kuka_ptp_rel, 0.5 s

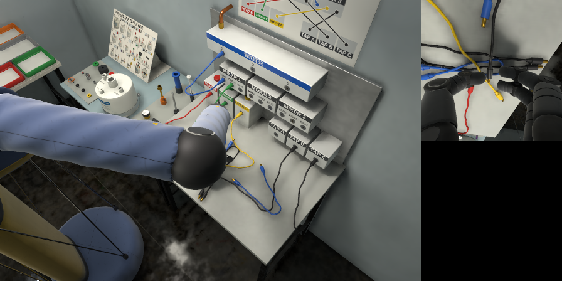R joints 85 55 -124 101 -50 -6 -66, 643 -411 852, -2 8 -100, -95 -32 0, 22, tips 0 -23 159, 15 22 160, -15 21 160. Torso joints 925. Base. Camera 255 -969 1961, 35 49 -80, 76 -64 -6

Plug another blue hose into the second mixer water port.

PTP_REL {A1 -2.68, A2 0.45, A3 1.15, A4 -0.54, A5 3.39, A6 -1.95, A7 3.81}
GRIP(22.0)
